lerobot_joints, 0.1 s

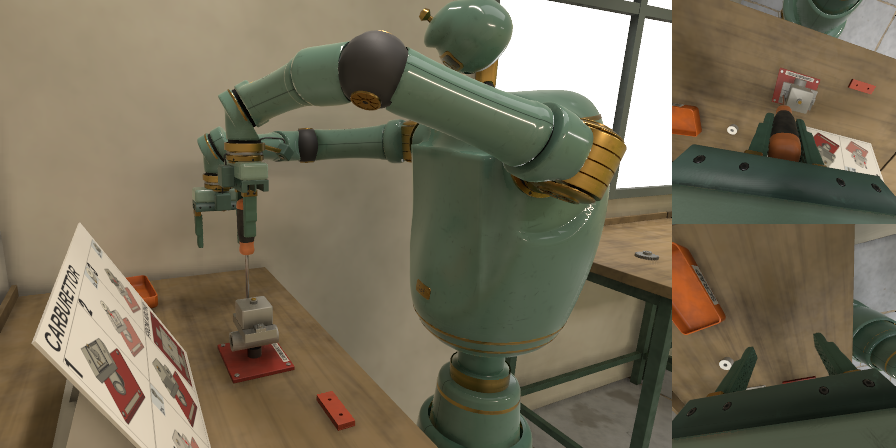R joints 88 43 -83 86 121 -112 -21, 533 -262 157, 0 0 -100, -98 -18 0, 80. L joints 118 0 -112 72 147 -93 106, 491 -34 241, 0 1 -100, -22 98 1, 29. Torso joints 368. Base. Camera 549 777 444, -26 -94 -23, -97 26 3
{"right_j1.pos": 88.3, "right_j2.pos": 43.3, "right_j3.pos": -83.1, "right_j4.pos": 86.4, "right_j5.pos": 120.7, "right_j6.pos": -111.6, "right_j7.pos": -21.4, "right_grip.pos": 72, "left_j1.pos": 118.2, "left_j2.pos": -0.5, "left_j3.pos": -112.1, "left_j4.pos": 72.2, "left_j5.pos": 146.7, "left_j6.pos": -93.0, "left_j7.pos": 105.5, "left_grip.pos": 26, "t1.pos": 368.2, "forward.pos": 0.0, "left.pos": 0.0, "turn_left.pos": 0.0}

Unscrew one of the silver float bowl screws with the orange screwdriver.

{"right_j1.pos": 88.3, "right_j2.pos": 43.3, "right_j3.pos": -83.1, "right_j4.pos": 86.3, "right_j5.pos": 120.6, "right_j6.pos": -111.6, "right_j7.pos": -21.5, "right_grip.pos": 72, "left_j1.pos": 114.1, "left_j2.pos": 0.8, "left_j3.pos": -105.9, "left_j4.pos": 72.0, "left_j5.pos": 142.7, "left_j6.pos": -98.6, "left_j7.pos": 84.2, "left_grip.pos": 0, "t1.pos": 368.4, "forward.pos": 0.1, "left.pos": 0.3, "turn_left.pos": 0.0}
